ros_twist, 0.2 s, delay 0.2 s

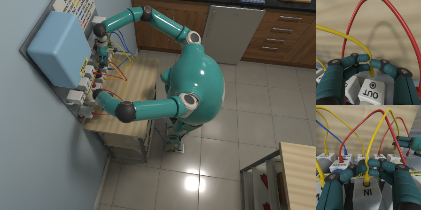R 544 -22 1141, 7 14 -99, -13 98 13, 0, tips 0 -11 130, 12 6 131, -12 6 131. L 514 151 963, 7 -34 -94, 18 93 -33, 0, tips 0 11 131, 12 -5 131, -12 -4 131. Base. Camera 94 749 2109, 7 -48 -88, -99 -15 0

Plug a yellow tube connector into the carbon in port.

right_twist: {linear: {x: 0.000, y: 0.000, z: 0.000}, angular: {x: 0.00, y: 0.00, z: 0.00}}
right_gripper: {position: 0.000}
right_thumb: {thumb_x: 0.000, thumb_y: 0.000, thumb_z: 0.000}
right_index: {index_x: 0.000, index_y: 0.000, index_z: 0.000}
right_middle: {middle_x: 0.000, middle_y: 0.000, middle_z: 0.000}
left_twist: {linear: {x: 0.021, y: -0.001, z: 0.003}, angular: {x: 0.00, y: -0.10, z: 0.00}}
left_gripper: {position: 0.000}
left_thumb: {thumb_x: 0.000, thumb_y: 0.000, thumb_z: 0.000}
left_index: {index_x: 0.000, index_y: 0.000, index_z: 0.000}
left_middle: {middle_x: 0.000, middle_y: 0.000, middle_z: 0.000}
cmd_vel: {linear: {x: 0.000, y: 0.000}, angular: {z: 0.00}}
